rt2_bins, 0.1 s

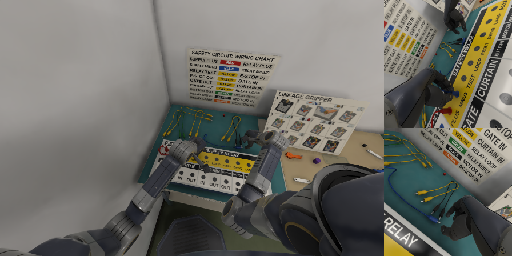R 450 -384 50, 2 8 -100, 97 -24 0, 13, tips 14 27 125, 15 66 125, 7 44 74, -10 40 66, -22 39 59. L 435 -102 78, 17 10 -98, -61 79 -3, 0, tips 13 -40 124, 24 -55 125, 6 -54 125, -10 -41 61, -21 -40 55. Base. Head -11 52. Camera 106 -15 707, 61 -12 -78, -19 -98 0

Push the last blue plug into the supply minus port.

0 130 133 125 128 128 128 221 128 128 128 128 128 128 128 128 128 128 128 128 128 128 128 128 128 129 128 128 128 198 128 130 128 128 126 128 128 126 128 128 128 129 128 128 128 128 128 128 128 128
